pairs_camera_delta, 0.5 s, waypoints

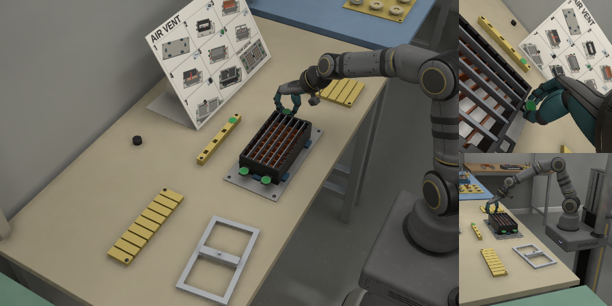R 161 -120 1527, -2 69 72, -86 -38 34, 19, tips 12 22 105, 20 54 106, 6 55 106. Base. Camera 1922, -2 -70 -71

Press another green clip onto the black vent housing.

position x=-1 y=+2 z=+2 rotation rx=+0.0 ry=-0.3 rz=-0.4 grip=-15 thumb thumb_x=+0 thumb_y=+4 thumb_z=-1 index index_x=-1 index_y=-3 index_z=-1 middle middle_x=+0 middle_y=-2 middle_z=+0 | base forward=+0 left=+0 turn_left=+0.0
